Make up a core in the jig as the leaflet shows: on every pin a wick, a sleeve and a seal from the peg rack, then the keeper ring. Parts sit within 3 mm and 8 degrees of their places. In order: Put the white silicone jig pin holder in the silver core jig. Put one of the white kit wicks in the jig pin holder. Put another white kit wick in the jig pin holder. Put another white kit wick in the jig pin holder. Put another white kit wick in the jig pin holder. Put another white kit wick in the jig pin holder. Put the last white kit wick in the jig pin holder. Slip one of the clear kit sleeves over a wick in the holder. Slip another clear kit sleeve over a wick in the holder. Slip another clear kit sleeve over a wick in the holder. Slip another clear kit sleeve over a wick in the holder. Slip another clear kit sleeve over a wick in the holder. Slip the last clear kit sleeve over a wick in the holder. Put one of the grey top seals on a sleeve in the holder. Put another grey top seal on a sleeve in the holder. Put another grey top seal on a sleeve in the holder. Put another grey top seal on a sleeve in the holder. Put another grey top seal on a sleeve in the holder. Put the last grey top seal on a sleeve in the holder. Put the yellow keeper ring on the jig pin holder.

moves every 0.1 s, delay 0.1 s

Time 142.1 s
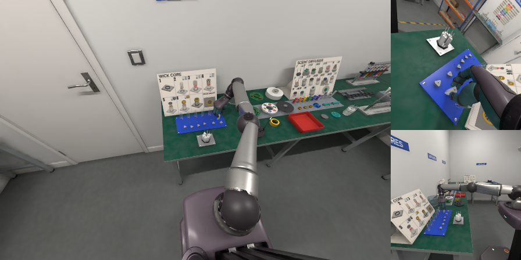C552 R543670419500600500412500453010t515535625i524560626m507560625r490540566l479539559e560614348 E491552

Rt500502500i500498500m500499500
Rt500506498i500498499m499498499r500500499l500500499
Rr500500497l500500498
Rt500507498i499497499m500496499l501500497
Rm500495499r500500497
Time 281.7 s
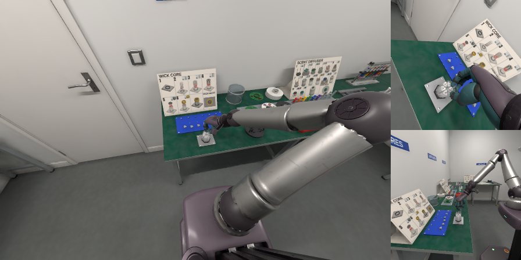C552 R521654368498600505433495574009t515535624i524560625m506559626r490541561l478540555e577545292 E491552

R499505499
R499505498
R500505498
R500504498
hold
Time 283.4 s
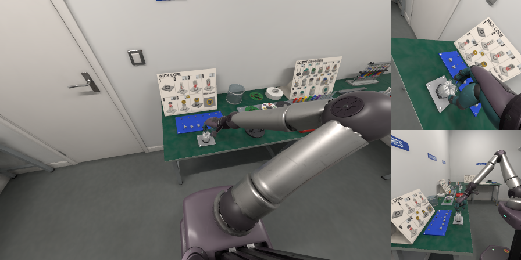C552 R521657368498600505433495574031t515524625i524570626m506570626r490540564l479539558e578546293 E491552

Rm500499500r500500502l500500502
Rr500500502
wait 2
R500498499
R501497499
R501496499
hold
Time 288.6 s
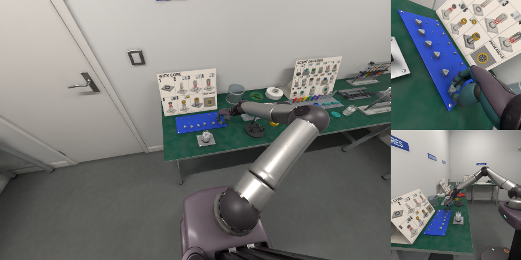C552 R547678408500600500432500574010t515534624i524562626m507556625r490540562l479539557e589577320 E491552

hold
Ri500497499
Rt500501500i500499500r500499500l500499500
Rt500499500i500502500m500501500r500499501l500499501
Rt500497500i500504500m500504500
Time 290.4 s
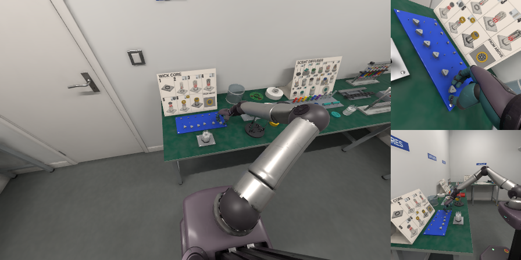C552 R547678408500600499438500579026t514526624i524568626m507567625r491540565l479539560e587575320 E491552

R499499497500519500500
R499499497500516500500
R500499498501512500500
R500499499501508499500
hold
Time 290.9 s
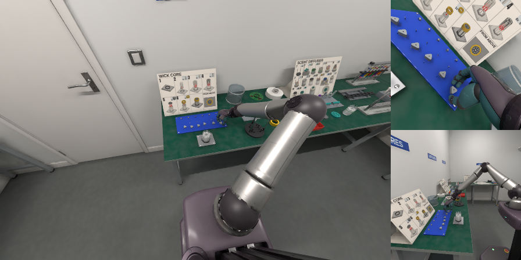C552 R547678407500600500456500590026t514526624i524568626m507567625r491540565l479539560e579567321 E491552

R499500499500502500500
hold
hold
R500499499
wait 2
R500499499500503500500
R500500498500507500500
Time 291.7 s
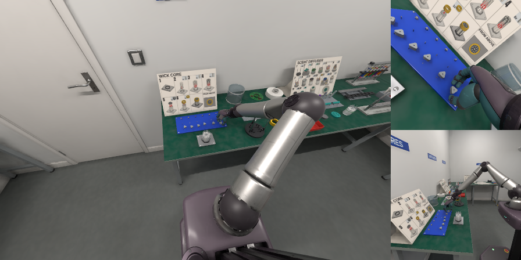C552 R547678407500600500458500591026t514526624i524568626m507567625r491540565l479539560e578566321 E491552

R499500498500509500500
R499500498500509499500
R499499498500508499500
Rt501500500
R500500498500503500500
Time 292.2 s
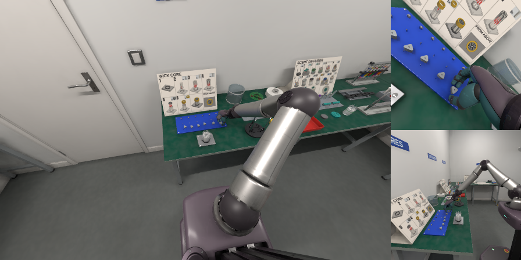C552 R546678407500600500468500595026t514526624i524568626m507567625r491540565l479539560e572562322 E491552

hold
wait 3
R500499499
R501499499
Ri500499499
hold
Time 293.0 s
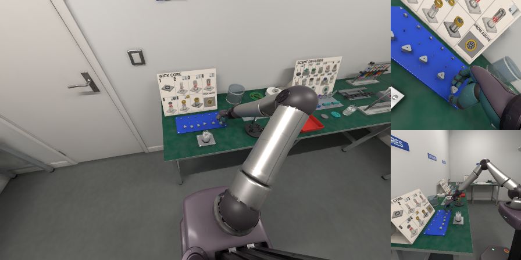C552 R547678407500600499470501595026t515526624i524567625m507567625r491540565l479539560e572562322 E491552

hold
Ri500500501
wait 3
Rt500505500i500495500m500495500
Rt500505499i500496499m500498499l500500499
Rt500509498i499494498m500495498r500500497l500500498
Rt500508498i499495499m500496499l500500497
Rr500500497
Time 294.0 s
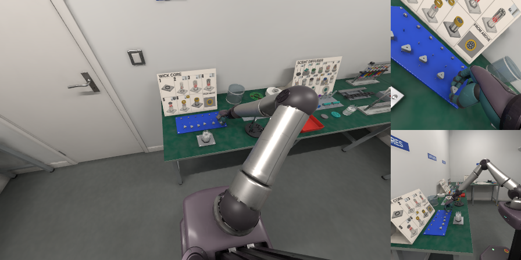C552 R547678407500600499470501595015t515532623i523562625m507564624r491540564l479539558e572562322 E491552

Rr500500497l501501497
Rt501506499i500497499m499496499
Rr499500497l501501498
Rr499500497l500500498
Rt500505499l500500498
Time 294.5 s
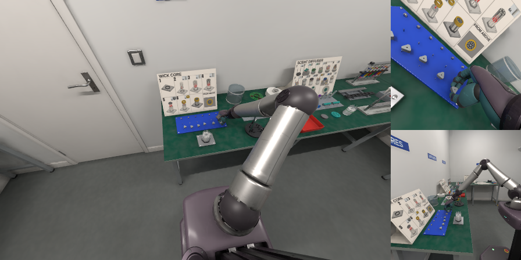C552 R547678407500600499470500595014t515533624i523560625m506562625r490540560l479540554e572562322 E491552

Rt500503499i500499500m500498499r500501499l500501498
Rt500502499r500502500l500501500
Rt500501500m501499500r500501501l500500501
R500499499t500501500i500499500r500500503l500499503
R500497499t500502500
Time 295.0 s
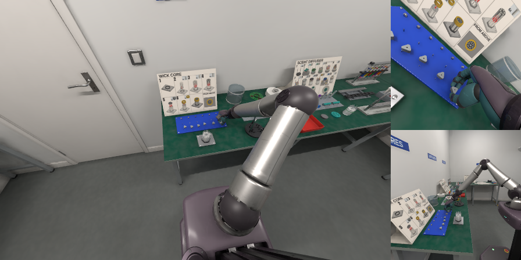C552 R547678407500600499470500595015t515531624i524560625m506563625r490541559l478541553e572562322 E491552

R500495499r500500502
R500494499t500501500i500501500r500500502l501500501
R500493499l501500501
R500494500r500500502l501500502
hold
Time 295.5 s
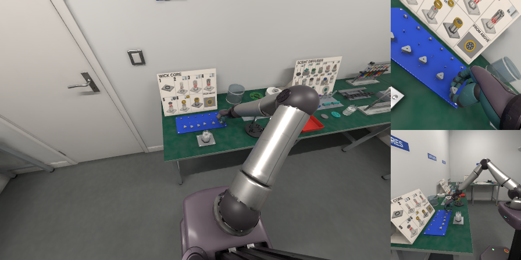C552 R547676407500600500470500595016t515531624i524561625m507563625r490541562l479540556e571561321 E491552

R500497500t501501500m499499500
Rr500500501
Rl500499501
hold
Rt499500499
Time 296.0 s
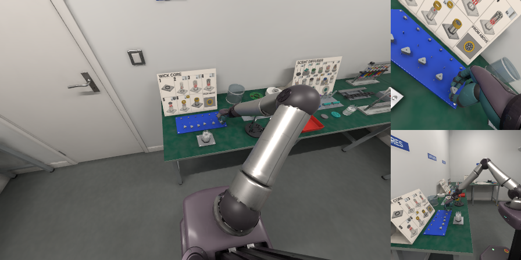C552 R547675407500600500470500595016t516531625i524561625m506563626r490541564l479539558e571561321 E491552

hold
hold
Rt500502500i500499500
Rt501506499i500497499m500498498r500500499l500501499
Rt501509498i499496499m500497498r500500497l500500498
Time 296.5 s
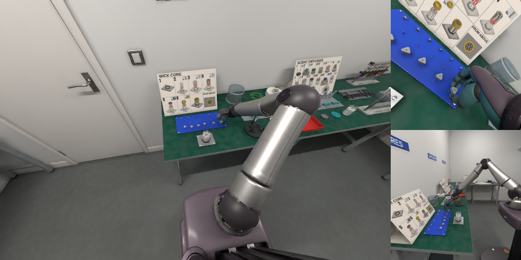C552 R547675407500600499470500595016t515531624i524561625m506563626r490541564l479539558e571561321 E491552

R499498498t500505499i500498500l501500497
R495492494t500503500m500498500r500500497l500500498
R489485489r500501498l500501498
R483476483501499500500t500502500i500500499m500499500l500501499
R479469478501497500500t500501499r500500501l500500501
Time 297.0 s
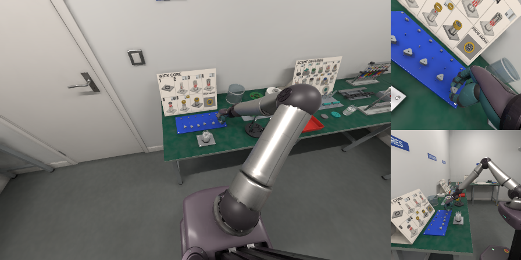C552 R545673405500600500470500595014t515532625i524560626m506563625r490541560l479540555e569557319 E491552

R477467475501495500500
R476467473500494500500r500499502
R475471474500494500500t500501500i500500501r500500502l501500501
R474475474500493501500t500505499i499498500m500498499
R475480475501493501500t500507498i499497499m500497498r499501498l500500499
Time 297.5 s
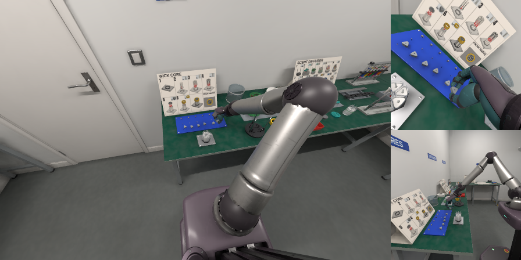C552 R535661396500600501464499593015t515531624i524561625m506563625r491541563l479540556e565547309 E491552

R476483474501493501500t500505499m500497499l500500498
R477486474501493501500t500503500i500499500
R478489475500493500500
R477491475500493500500t500503499m500498499
R474494475500493500500t500502499r500500501l500500501
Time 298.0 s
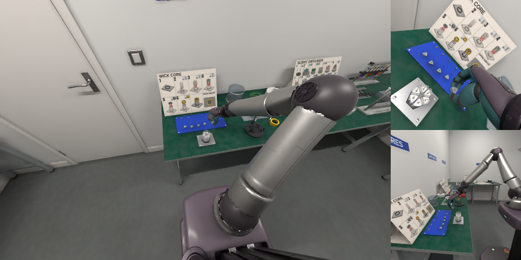C552 R526655386499600502455498589014t515532625i524560625m506562625r490541560l479540555e564543302 E491552

R474496475501494501500i500500499m500499500
R476499475501494501500t500501500i500501500r500500502l500500502
R480501479
R484503483t500501500r500499502
R488505488i500499500l501500501
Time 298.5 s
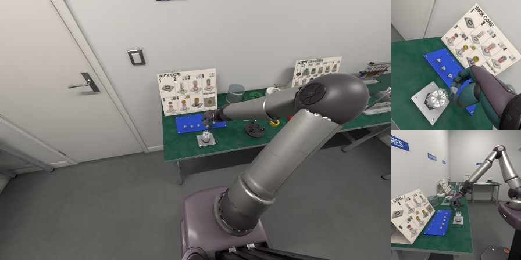C552 R517654377499600503448497585016t515531624i524561625m506563626r490541562l478540557e562540299 E491552

R493506493t500501500
Rr500500501
R499503498l500500501
R501502499
hold
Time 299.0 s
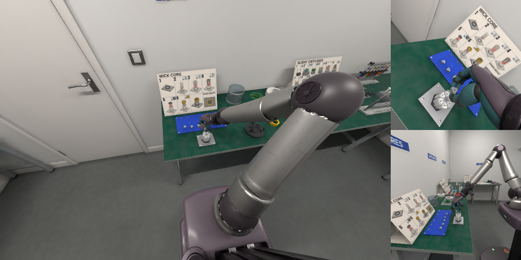C552 R514656375498600503448497585015t515531625i524560625m506563626r490540564l479540558e561540300 E491552

hold
hold
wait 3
R500500499499501500500r500500501
R500500499499502500500
R500500499498503500500
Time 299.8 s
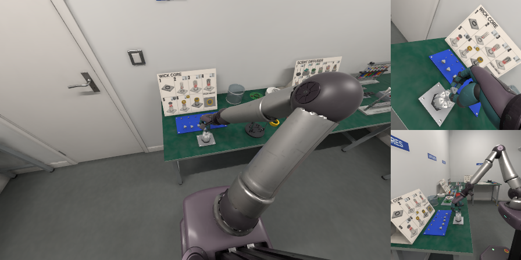C552 R514657375498600502449498586015t515531625i524560625m506563626r490540565l478540558e561540300 E491552

R500500499
R501501498499502501500
hold
R501502498
R501502499
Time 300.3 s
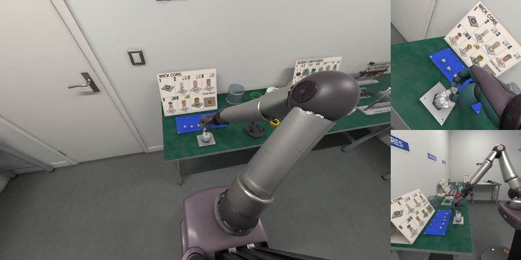C552 R514657375498600500451498587015t515531625i524560625m506563626r490540565l478540558e560540300 E491552

R501503499
R501504499
R501505499
R500505499m500499500
R500505499
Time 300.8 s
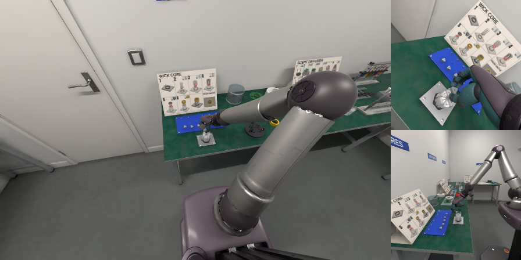C552 R515659375498600500451498587015t515531625i524560625m506563626r490540565l478540558e560541302 E491552

R500505499
R501504499
hold
hold
hold
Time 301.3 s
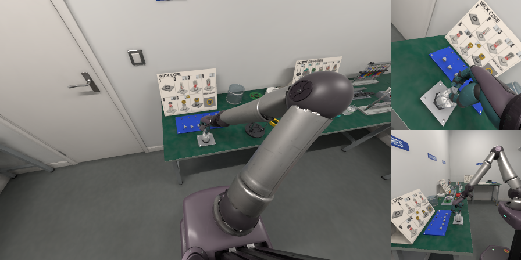C552 R515660375498600500451498587015t515531625i524560625m506563626r490540565l478540558e561542303 E491552

hold
R500500499
R500501499
hold
R500502498
R500499499
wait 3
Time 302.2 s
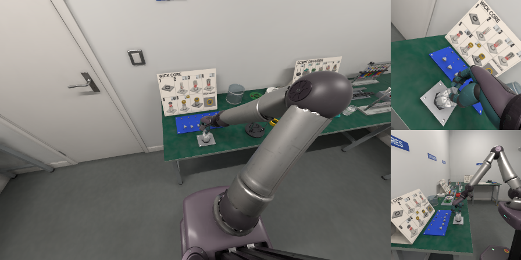C552 R515660375498600500451499587015t515531625i524560625m506563626r490540565l478540558e560542303 E491552

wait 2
Rm500499500
Rt500501500m500500499
Rt500498500i500502500m500502500
Rt500496500i500504500m500504500
hold
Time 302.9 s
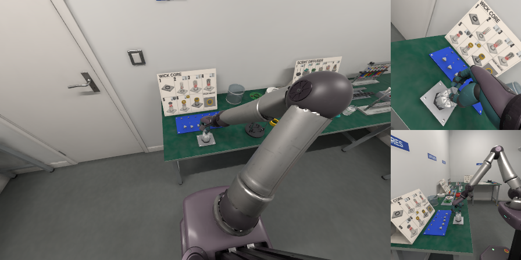C552 R514660375498600500451498587019t515530625i524562625m506565626r490540565l478540558e561542303 E491552

hold
Ri500502500m500500499l500500501
Rt500501500i500501500r500500501
Rm500499500
R500499499
R500497499
R500494498
R500491498
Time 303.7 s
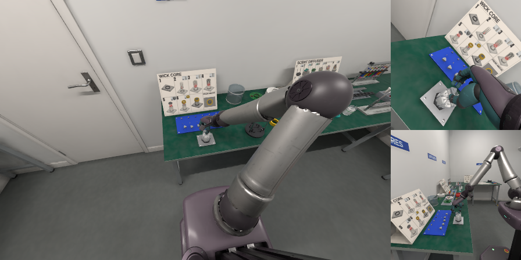C552 R514660375498600500451498587022t515528625i524565625m506566626r490540566l478540559e560541302 E491552

R500491499
R499491499
hold
R500495499
hold
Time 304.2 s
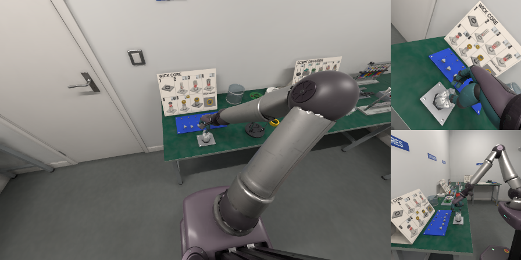C552 R514657375498600500451498587022t515528625i524565625m506566626r490540566l478540559e560540300 E491552

hold
hold
R499498505t500498500i500502500m500501500
R496497511500499500500
R494496517500492499500
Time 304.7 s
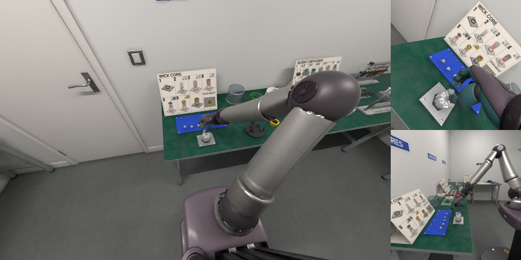C552 R514656376498600500451498587024t515527625i524566625m506566626r490540566l478540559e560540301 E491552

R492496521500485499500
R493496523500479499500
R494496524500476500500
R495497524500476500500
R495498523501475500500
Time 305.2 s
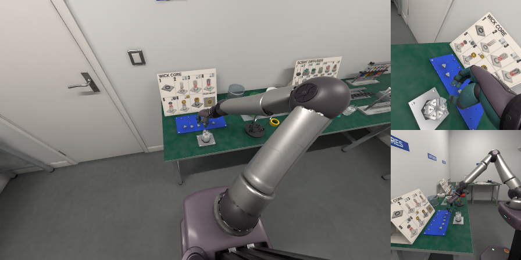C552 R511655385499600499430500571025t514526625i524567625m506567626r490540566l478540559e570549309 E491552

R495499521501476500500
R494501520501475500500
R494506519500475500500
R494512519500475500500
R494519518500476500500
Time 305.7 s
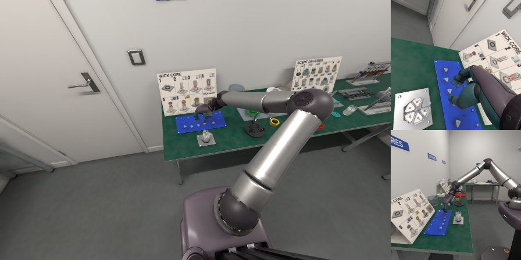C552 R509657394499600500410500543025t514526625i524567625m506567626r490540566l478540559e578564319 E491552

R494524516500476500500
R494526514501476500500
R494527511501475500500
R496526509501475500500
R497523507500476499500
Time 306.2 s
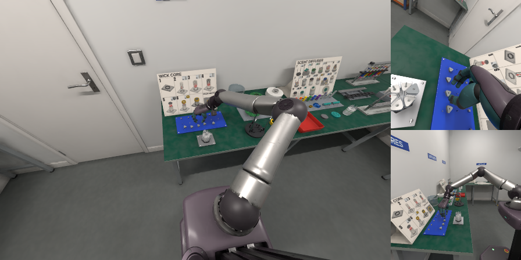C552 R506667399500600500401500511025t514526625i524567625m506567626r490540566l478540559e578581331 E491552

R498521505500480499500
R499519504500485499500
R500518502500491500500
R500516501
R500514500
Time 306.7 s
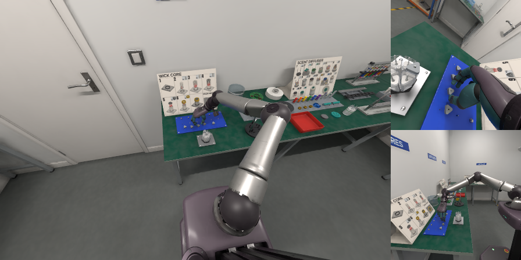C552 R506675401500600500400500491025t514526625i524567625m506567626r490540566l478540559e575591337 E491552

R500511499
R500507499
R499504499
R499502499
hold
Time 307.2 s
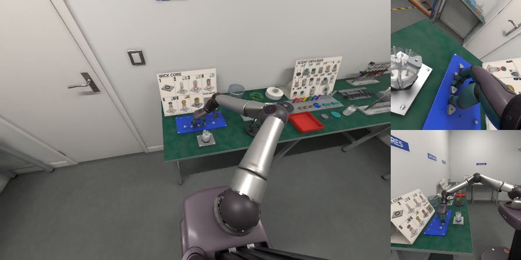C552 R506678401500600500400500490025t514526625i524567625m506567626r490540566l478540559e575593338 E491552

R500501499
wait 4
R500499499t501500499m500500499
hold
R500498499
hold
Rt500500501m500500501
hold
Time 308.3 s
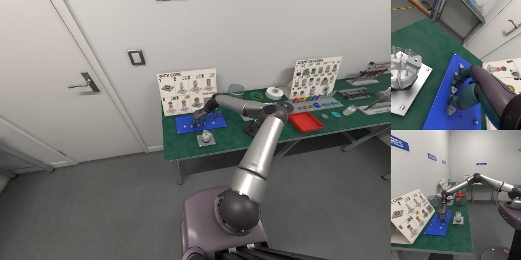C552 R506678401500600500400500490025t515527624i524567625m506567625r490540566l478540559e575593338 E491552

hold
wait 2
Rt500505500i500495500m500495500
hold
Rt500502499i500499500m500499499
Rt500506498i500498499m500497498r500500499l501500499
